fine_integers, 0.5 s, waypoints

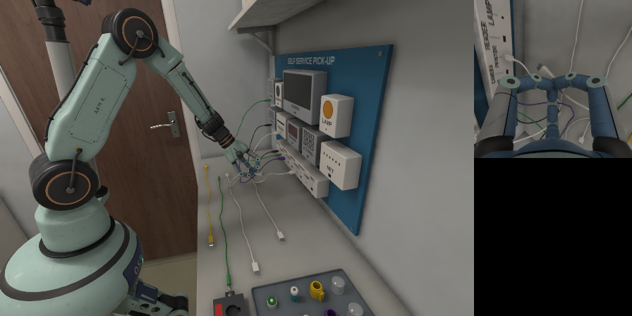R 475 206 132, 54 -17 -82, -74 36 -56, 2, tips 0 -8 131, 10 4 132, -7 3 132. Base. Camera 320 -518 539, 12 90 -42, 98 -17 -9
47490,20603,13211,-14491,22580,-6450,184,0,-823,13098,975,414,13222,-744,280,13248,0,0,0

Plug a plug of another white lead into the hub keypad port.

51934,26217,13051,-18099,19130,-5562,0,0,-693,13010,488,244,12919,-239,97,12863,-2,-18,0
